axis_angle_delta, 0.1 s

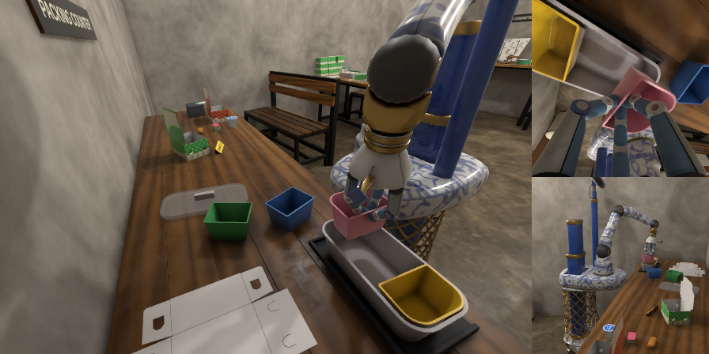R 365 280 134, -13 -13 -98, -3 -99 14, 0, tips 0 -10 146, 6 4 145, -5 4 146. Base. Camera 663 534 422, -31 -81 -50, -92 39 -6

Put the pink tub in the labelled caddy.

position: -0.1 0.0 -2.7; rotation: 0.03 -0.72 -0.70 0.3; thumb: 0.0 0.9 -0.5; index: -1.2 -0.7 -0.8; middle: 1.2 -0.7 -0.7
